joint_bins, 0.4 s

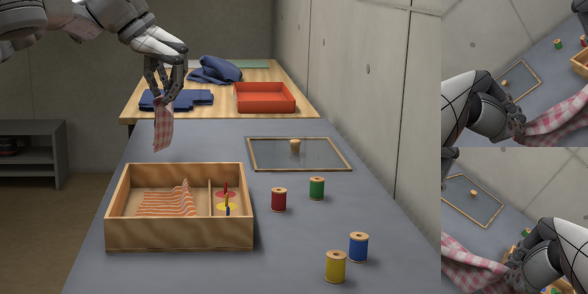R joints 103 64 -84 131 69 -78 94, 595 -116 206, 1 0 -100, 100 -1 1, 0, tips 17 39 134, 24 51 135, 7 51 135, -11 52 132. L joints 102 55 -81 127 69 -82 96, 597 56 207, 1 0 -100, -100 1 -1, 0, tips 17 -40 136, 25 -53 135, 7 -52 136, -11 -51 131. Torso joints 598. Base. Camera 692 -1438 480, 2 96 -28, 100 -2 0

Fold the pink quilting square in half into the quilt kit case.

115 182 131 147 130 147 95 0 128 128 128 128 128 128 128 128 128 128 128 128 142 81 131 109 135 111 155 0 128 128 128 128 128 128 128 128 128 128 128 128 128 128 128 128
